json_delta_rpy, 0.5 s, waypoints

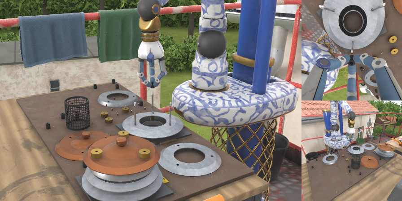R 351 51 962, -7 -1 -100, 49 -87 -2, 9, tips 0 -12 146, 11 6 146, -11 6 146. Base. Camera 955 1092 1361, -46 -81 -36, -87 50 0

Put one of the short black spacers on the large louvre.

{"arm": {"position": {"x": 1.8, "y": 5.2, "z": -7.6}, "rotation": {"roll": 0.3, "pitch": 0.2, "yaw": 0.3}, "grip": 0.00, "thumb": {"thumb_x": 0.0, "thumb_y": 12.2, "thumb_z": -6.2}, "index": {"index_x": -14.7, "index_y": -7.8, "index_z": -8.6}, "middle": {"middle_x": 15.3, "middle_y": -8.7, "middle_z": -9.9}}, "base": {"forward": -0.1, "left": -0.1, "turn_left": 0.0}}
